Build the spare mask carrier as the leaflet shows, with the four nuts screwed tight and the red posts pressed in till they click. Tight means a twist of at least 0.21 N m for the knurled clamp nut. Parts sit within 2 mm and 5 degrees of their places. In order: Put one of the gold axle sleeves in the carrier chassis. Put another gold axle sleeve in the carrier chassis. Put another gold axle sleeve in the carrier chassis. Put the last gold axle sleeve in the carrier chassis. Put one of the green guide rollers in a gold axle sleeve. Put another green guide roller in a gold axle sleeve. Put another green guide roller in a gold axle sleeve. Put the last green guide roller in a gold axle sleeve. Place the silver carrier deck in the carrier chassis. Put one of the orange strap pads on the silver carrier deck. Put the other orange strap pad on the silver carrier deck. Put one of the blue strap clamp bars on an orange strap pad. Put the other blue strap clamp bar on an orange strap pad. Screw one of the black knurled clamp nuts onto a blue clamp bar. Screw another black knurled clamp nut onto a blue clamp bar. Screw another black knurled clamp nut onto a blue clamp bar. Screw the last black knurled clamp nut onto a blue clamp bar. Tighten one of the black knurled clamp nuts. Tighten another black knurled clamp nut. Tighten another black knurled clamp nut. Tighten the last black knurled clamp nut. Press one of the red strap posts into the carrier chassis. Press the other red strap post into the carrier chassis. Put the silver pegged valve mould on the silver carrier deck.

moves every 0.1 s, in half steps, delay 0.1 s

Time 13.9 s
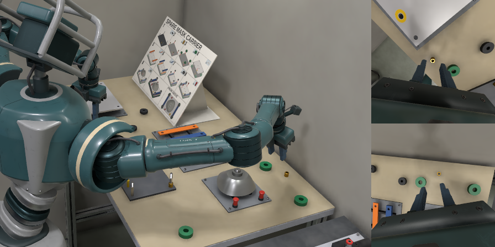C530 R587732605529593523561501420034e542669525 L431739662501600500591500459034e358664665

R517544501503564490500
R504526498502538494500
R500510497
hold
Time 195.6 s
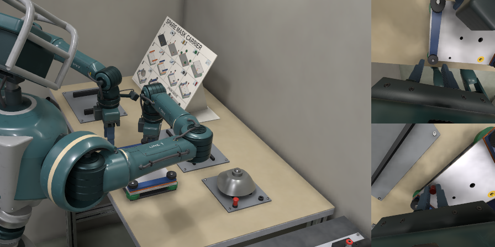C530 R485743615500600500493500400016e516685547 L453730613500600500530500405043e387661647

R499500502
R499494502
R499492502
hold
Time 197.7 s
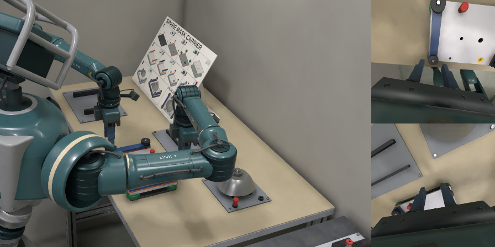C530 R515733591500600500534500406037e530681516 L453730613500600500530500405043e387661647

R596506420498452499500
R594506419498454499500e507496417
R593506421500454500500e504494421
R592506422500456500500
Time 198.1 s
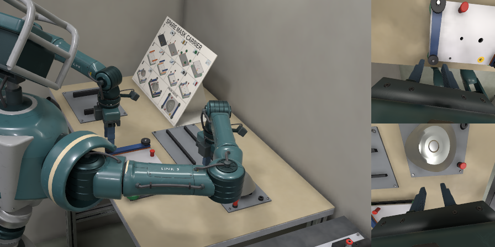C530 R536734573500600500564500423037e532681498 L453730613500600500530500405043e387661647

R578506434500458500500
R556506452500462500500
R533504475500472497500
R513502490
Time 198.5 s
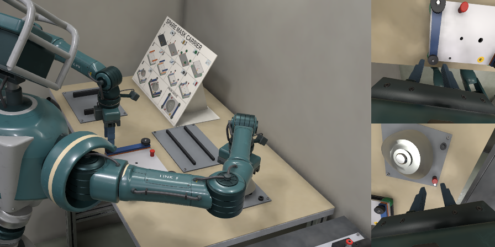C530 R549735562500600500583500444037e531681489 L453730613500600500530500405043e387661647

R502500497500498500500
hold
hold
hold
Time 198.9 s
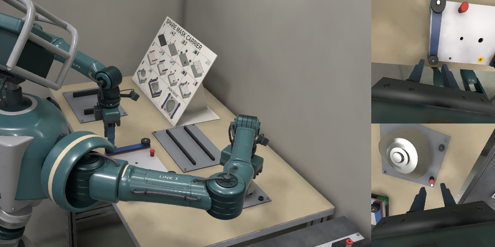C530 R549735562500600500583500444037e531681489 L453730613500600500530500405043e387661647

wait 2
R501524508
R503546512
R503552510498500499500
R502542504
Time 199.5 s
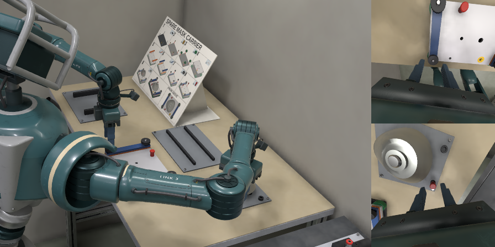C530 R550743564500600500583500444037e531684491 L453730613500600500530500405043e387661647

R500524500
hold
hold
hold
R500500500500500500463
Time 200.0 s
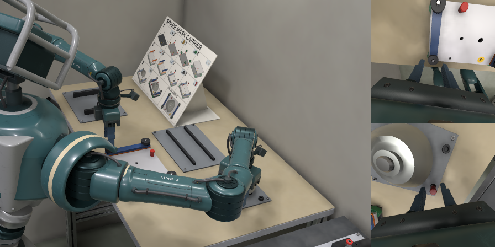C530 R549746564501600500583499444037e531685491 L453730613500600500530500405043e387661647

hold
hold
hold
hold
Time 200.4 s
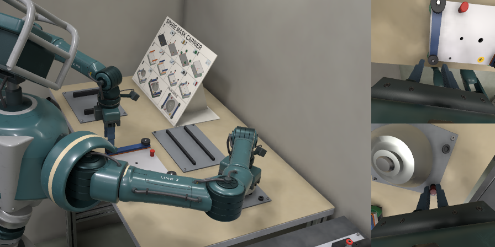C530 R550746564501600500583499444016e531685491 L453730613500600500530500405043e387661647

hold
R500488500 L492500507500498500500
R500468500 L481500518500492500500
R492448504 L464500530500490500500
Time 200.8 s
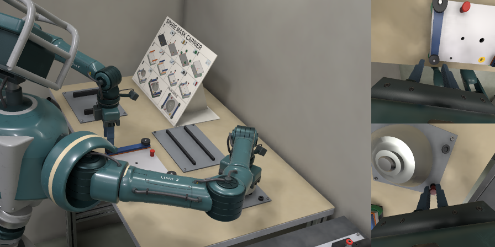C530 R549742564501600500583499444016e531684491 L450730616500600500533500406043e385661648

R478436508500498500500 L449500542500488500500
R451444520500494500500 L447500545500488500500
R416466536499488502500e501484524 L457500535500488500500e445500505
R392484547499482502500e503488538 L475500521499492502500e469494501
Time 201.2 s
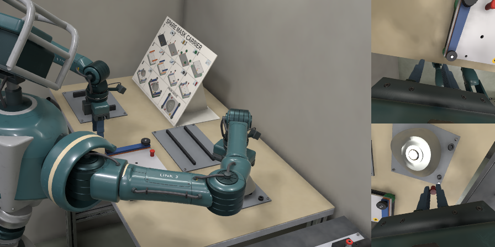C530 R536732570501600500586499450016e532680493 L440730624500600500541500409043e371662650

R383490548500478500500 L491500508e489500501
R382494550500476500500 L498500503500498500500e497500500
R383494548499476502500
R383492548499476502500 L500500500
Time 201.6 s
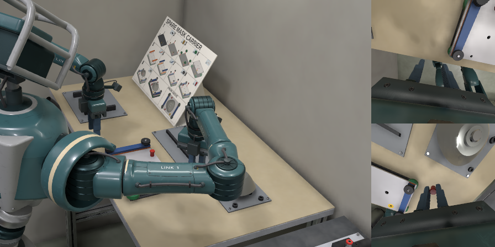C530 R513730579501600499593499464016e532679506 L440730625500600500542500409043e370662650

R383492548500474500500
R382492550502474501500
R382494550502474501500
R382494550500474500500
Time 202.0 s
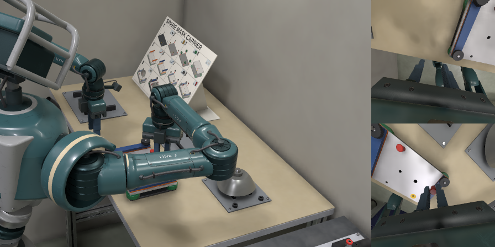C530 R488728589501600500598499482016e528678525 L440730624500600500542500409043e370662650

R382492550500476500500
R386500548500476500500e448492594
R394514544500478500500e447500583
R424530532502480501500e455510561
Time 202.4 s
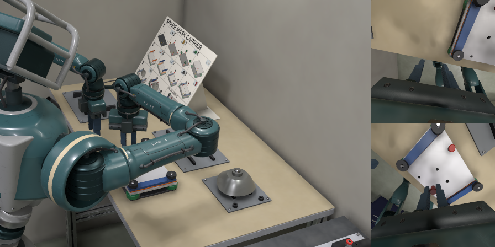C530 R463729599501600500600499500016e516677547 L440730625500600500542500409043e370662650

R461544517502480501500
R491538505502486501500
R500518500
R500506500500498500500
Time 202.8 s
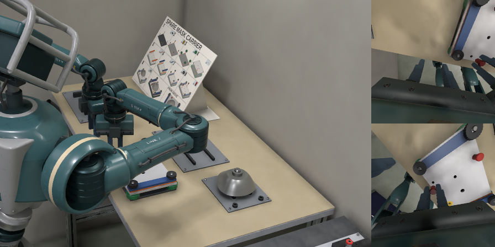C530 R458736601500600500599500510016e513680550 L440730625500600500542500409043e370663650

R500500500
hold
hold
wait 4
R500508503 Le504492501
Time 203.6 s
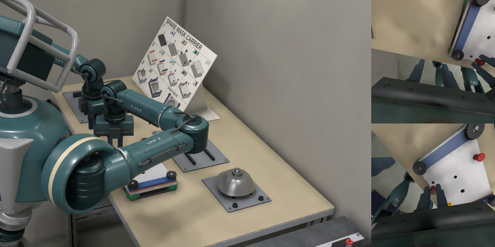C530 R458736601501600500599499511016e513680550 L440730625500600500542500409043e370663650

R501514506
R499516504
R500518500
R500514500
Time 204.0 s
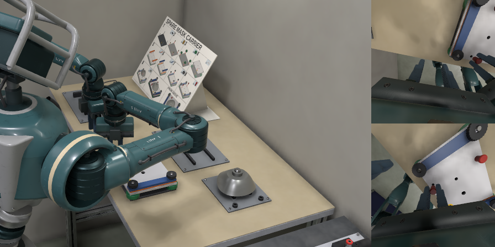C530 R458738602501600500599499511016e513681551 L440730624500600500542500409043e370662650

R500514500
R500514500
R500514500
hold
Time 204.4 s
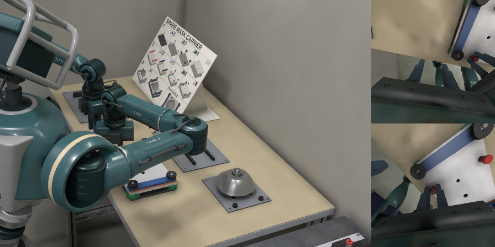C530 R458742602500600500599500511016e513683551 L440730624500600500542500409043e370662650

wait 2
R500510500
R502514501
R503520500
R501524498
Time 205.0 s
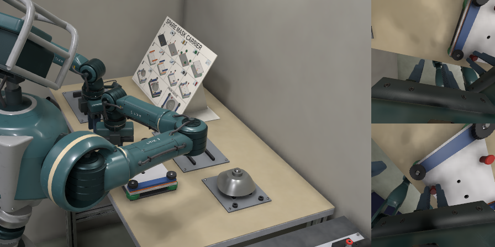C530 R458742602500600501599500511016e513683551 L440730624500600500542500409043e370662650

hold
hold
R500510500
R500504500
R500498500
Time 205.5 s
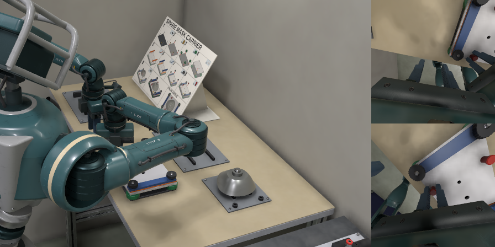C530 R458743602500600500599499511016e513683551 L440730624500600500542500409043e370662650

R500492500
R500490500
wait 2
R500490500500500500536
hold
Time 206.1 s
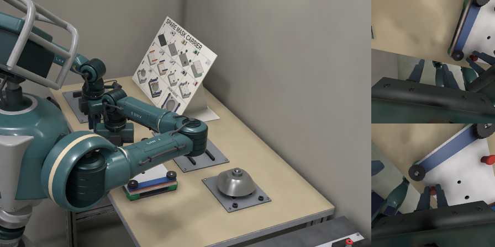C530 R458743602500600500599500511016e513683551 L440730625500600500542500409043e370662650

hold
hold
hold
hold
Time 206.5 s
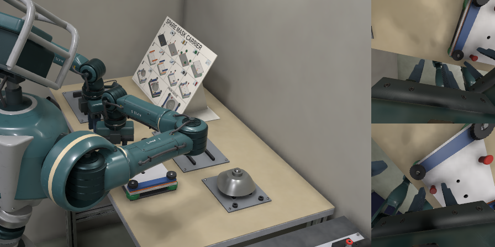C530 R458741602500600500599500511050e513683551 L440730625500600500542500409043e370662650

hold
hold
R501488498
R504466498
R527452495500498500500
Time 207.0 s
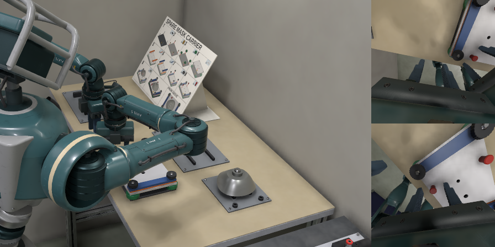C530 R458739602500600500599500511052e513681550 L440730625500600500542500409043e370662650

R563454488500496500500
R595466480499494502500
R611478478499490502500
R617486478500488500500
